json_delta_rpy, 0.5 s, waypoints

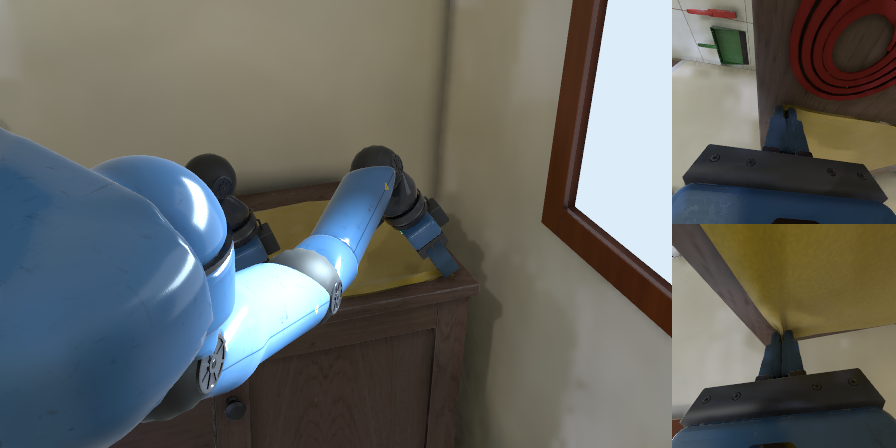R 815 -226 820, 39 -41 -82, 73 69 0, 5. L 608 -22 819, 27 -27 -93, 73 68 1, 5. Camera -391 -597 1576, 79 37 -48, 43 -90 2

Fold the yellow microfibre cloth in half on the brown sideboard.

{"right": {"position": {"x": -10.7, "y": -12.0, "z": 6.7}, "rotation": {"roll": 0.9, "pitch": 1.4, "yaw": 0.0}, "grip": 0.00}, "left": {"position": {"x": -10.1, "y": -11.0, "z": 7.4}, "rotation": {"roll": -1.3, "pitch": -0.8, "yaw": -0.1}, "grip": 0.01}}
